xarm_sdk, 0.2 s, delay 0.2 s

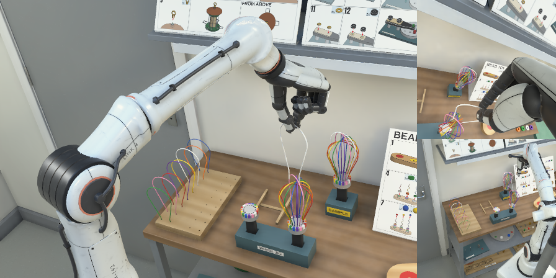R 498 -318 432, -2 3 -100, 67 -74 -4, 0, tips 21 55 177, 24 74 178, 9 62 100, -14 58 90, -31 56 81. Base. Camera -477 -362 1098, 79 21 -57, 15 -98 -14
arm.set_servo_cartesian([498.0, -318.0, 432.0, -178.0, -0.7, 41.9])
arm.set_gripper_position(0)
arm.move_thumb(21.1, 54.6, 176.7)
arm.move_index(23.9, 74.4, 178.3)
arm.move_middle(9.1, 61.9, 100.4)
arm.move_ring(-14.5, 57.9, 89.7)
arm.move_little(-30.7, 56.1, 81.0)
base.move(0.0, 0.0, 0.0)

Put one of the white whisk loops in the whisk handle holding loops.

arm.set_servo_cartesian([497.3, -316.6, 397.5, -178.1, -0.5, 32.0])
arm.move_thumb(21.3, 57.1, 176.0)
arm.move_index(23.6, 71.2, 177.3)
arm.move_middle(9.1, 61.8, 100.9)
arm.move_ring(-14.7, 58.1, 89.4)
arm.move_little(-29.9, 56.0, 81.5)
base.move(-0.1, 0.0, 0.0)
